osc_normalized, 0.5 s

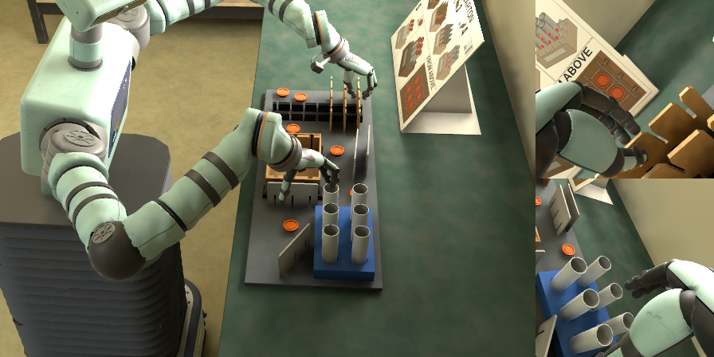R 534 -258 214, 0 0 -100, 86 51 0, 81, tips 13 -10 103, 18 89 104, 3 90 105. L 649 216 82, 7 0 -100, -100 -1 -7, 12, tips 13 -27 105, 20 -51 105, 5 -52 105. Base. Camera 544 -1227 1146, -6 73 -68, 100 7 -2

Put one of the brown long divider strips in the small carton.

[0.000, 0.000, 0.000, 0.000, 0.000, 0.000, -1.00, 0.000, 0.000, 0.000, 0.000, 0.000, 0.000, 0.000, 0.000, 0.000, 0.001, 0.002, -0.031, 0.000, 0.000, 0.000, 0.88, -0.001, -0.031, 0.000, -0.003, 0.020, -0.001, 0.000, 0.027, 0.004, 0.000, 0.000, 0.000]
